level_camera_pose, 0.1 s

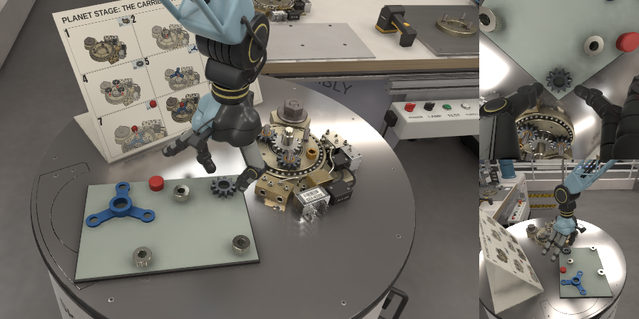R 10 531 543, 1 100 1, -82 0 58, 51, tips 0 -38 176, 30 120 161, 0 36 178, -30 122 159. Base. Camera 584, 5 67 74, 100 -7 0
R503633386501600501418500558051t500500500i500500500m500500500r500500500 B500500500

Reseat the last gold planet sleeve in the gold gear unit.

R504627387501600501421500562036t500509500i500504496m500491500r500503497
